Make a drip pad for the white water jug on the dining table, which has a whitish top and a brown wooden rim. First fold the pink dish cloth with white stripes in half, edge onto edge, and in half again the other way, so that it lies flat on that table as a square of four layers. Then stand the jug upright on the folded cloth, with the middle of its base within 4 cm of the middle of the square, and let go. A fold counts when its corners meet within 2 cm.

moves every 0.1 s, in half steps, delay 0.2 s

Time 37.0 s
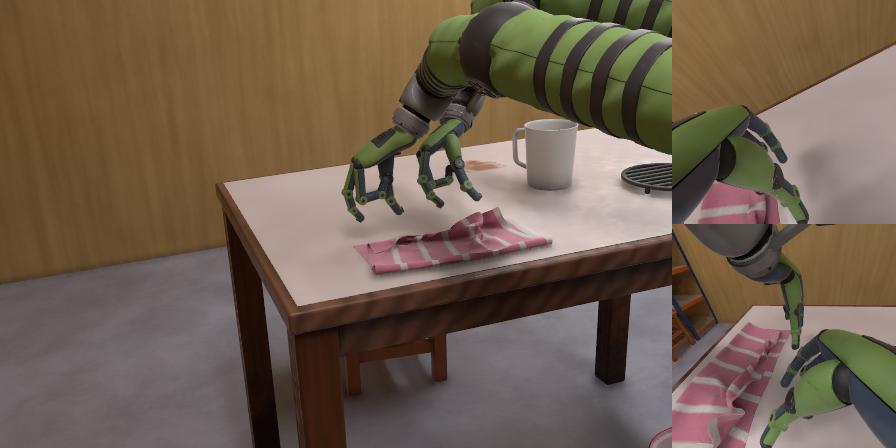C520 R549605565520581445405503469036t515505646i515576644m506535579e575512527 L513604552498599513595497531035t516495646i515423644m507467580e549528457

R502496499 L500498497
hold
hold
hold
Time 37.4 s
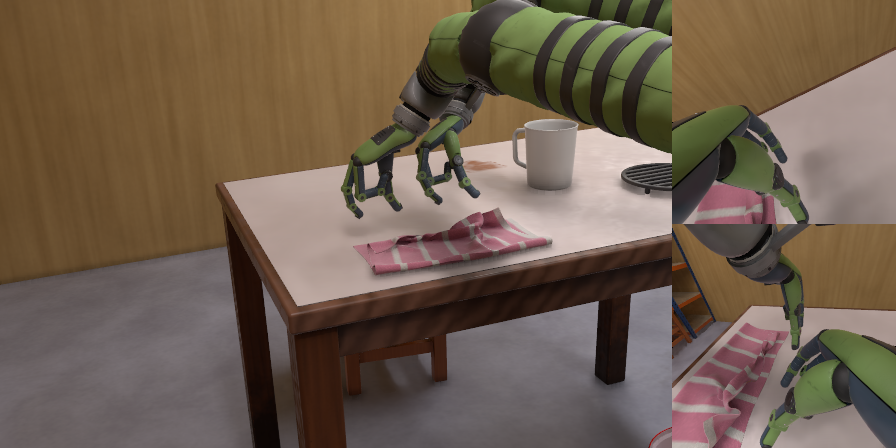C520 R549604565520582446405503469036t515505646i515576644m506535579e575512527 L513604552498599514595498532035t516495646i515423644m507467580e549528457

R508486484508498501500t500505500i500495500m500499502 L507488487t498495500i500506500
R515474470517498505500t500511501i500489500 L514478476t498489501i500512500e477476477
R526460452525498506500t500512501i500488500 L523466459502500499500t498488501i500513500
R533458438529498508500t499512500i500488500e496420408 L531464445t498488501i500513500
R537466427530498509500t499511500i500488500e499422396 L536472436502500499500t498489500i500513500
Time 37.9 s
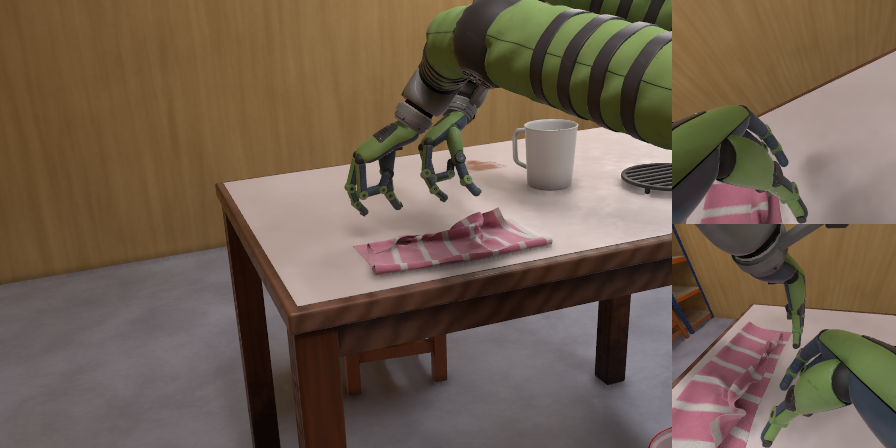C520 R551601562519586453405503469023t516513647i515567644m506535580e574504520 L515601549498599514595497532023t517488647i515434644m507466579e545524454

R538478422531498511500t499512500i500488500e504430392 L538482432503500500500t498490500i500511500
R539490421530498509500t499512500i500494500e509436396 L538492429504500499500t498490499
R538498422529498508500t499505500i500495500e511448402 L539500431504500499500t498489499
R531518432522498505500t499504500e503472426 L534522440503500500500t498498500i500505498m500502501
